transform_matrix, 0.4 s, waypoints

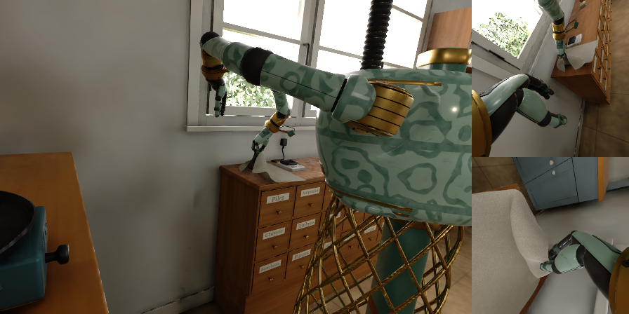R 341 -455 856, 14 -49 -86, 74 62 -24, 0, tips 12 31 106, 18 41 105, 3 38 105. L 432 -104 1035, 0 1 -100, -9 100 1, 46, tips 13 -9 105, 17 -69 105, 3 -69 105. Camera 217 682 1088, 19 -96 -22, -98 -21 7
right matrix: -0.653 0.745 0.137 0.341 0.607 0.622 -0.495 -0.455 -0.454 -0.240 -0.858 0.856; gripper: 0.000; thumb: 0.012 0.031 0.106; index: 0.018 0.041 0.105; middle: 0.003 0.038 0.105
left matrix: -0.996 -0.088 -0.002 0.432 -0.088 0.996 0.006 -0.104 0.001 0.006 -1.000 1.035; gripper: 0.046; thumb: 0.013 -0.009 0.105; index: 0.017 -0.069 0.105; middle: 0.003 -0.069 0.105

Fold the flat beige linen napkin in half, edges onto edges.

right matrix: -0.562 0.767 0.310 0.298 0.683 0.642 -0.349 -0.495 -0.466 0.015 -0.884 0.846; gripper: 0.001; thumb: 0.014 0.052 0.098; index: 0.016 0.028 0.099; middle: 0.004 0.033 0.102
left matrix: -0.997 -0.083 0.000 0.432 -0.083 0.997 0.006 -0.104 -0.001 0.006 -1.000 1.034; gripper: 0.047; thumb: 0.013 -0.010 0.105; index: 0.017 -0.068 0.105; middle: 0.003 -0.069 0.106
